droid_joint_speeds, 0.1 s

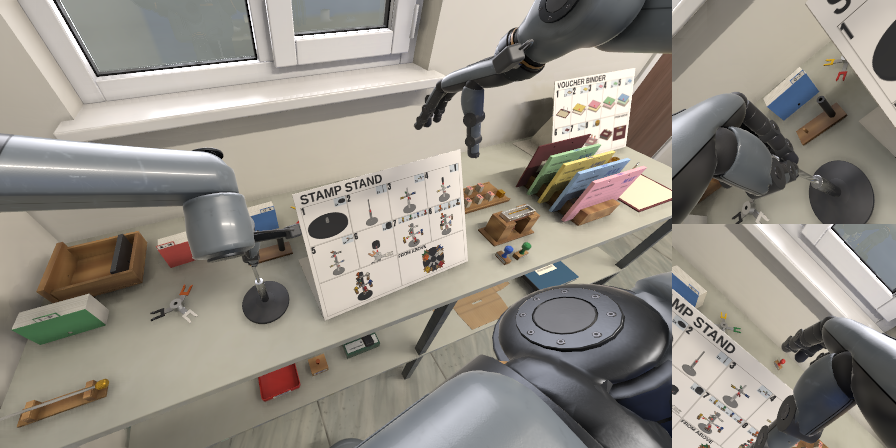R joints 47 147 -58 115 -39 44 162, 420 -436 378, 0 0 -100, 100 0 0, 96, tips 17 -13 122, 29 106 124, 6 107 125, -18 107 121. L joints 115 37 -106 104 -108 56 -87, 495 -63 178, 0 1 -100, -99 14 0, 0, tips 19 -41 122, 24 -52 124, 6 -55 124, -14 -43 56. Torso joints 614. Base. Camera 120 -40 621, 61 -34 -72, -49 -87 0

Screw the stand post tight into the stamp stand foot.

[0.02, 0.01, -0.02, 0.01, 0.01, 0.00, -0.02, 0.00, 0.000, 0.000, 0.000, 0.000, 0.000, 0.000, 0.000, 0.000, 0.000, 0.000, 0.000, 0.000, -0.14, 0.34, -0.04, 0.08, 0.10, -0.77, -1.27, 1.00, 0.000, 0.000, 0.000, 0.000, 0.000, 0.000, 0.000, 0.000, 0.000, 0.000, 0.000, 0.000, 0.000, 0.000, 0.000, 0.00]
